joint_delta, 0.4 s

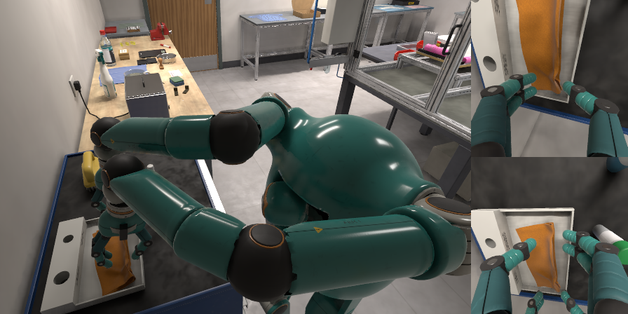R joints 137 -12 133 108 78 71 -50, 469 -285 67, 14 -3 -99, -97 20 -14, 39, tips 0 -29 145, 12 28 146, -12 27 147. L joints 112 13 -79 65 -89 81 -115, 499 -146 66, 24 -5 -97, -95 20 -25, 39, tips 0 29 145, 12 -28 147, -12 -27 146. Torso joints 479. Base. Camera 472 309 619, -42 -69 -60, -85 53 -1

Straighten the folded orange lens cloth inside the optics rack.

R508513494474458523526511t500494500i500506500m500505500 L511490513459529530468511t500506500i500494500m500494500 T502 B500500500
